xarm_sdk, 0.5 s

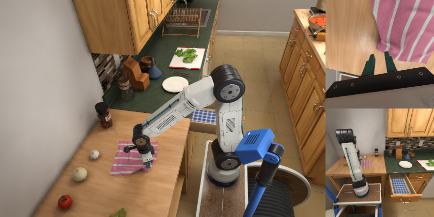R 622 82 979, 1 -1 -100, 55 -84 1, 27. Camera 305 666 1924, 24 -71 -66, -96 -26 -8
arm.set_servo_cartesian([621.9, 81.9, 978.9, 179.4, -0.2, 33.0])
arm.set_gripper_position(206)

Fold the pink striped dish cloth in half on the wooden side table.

arm.set_servo_cartesian([623.9, 85.9, 966.1, 177.4, -0.2, 35.5])
